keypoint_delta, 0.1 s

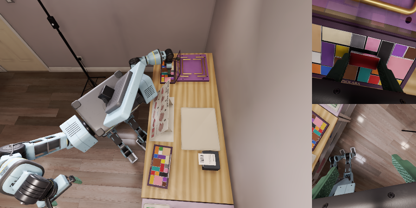R -438 780 43, 0 100 0, -73 0 -69, 110. L 34 1265 1121, -1 100 0, -5 -1 -100, 58. Base. Camera 1310, -6 86 51, 100 7 0

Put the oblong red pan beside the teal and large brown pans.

R500500500 L502510503500500505500499495 B500500500
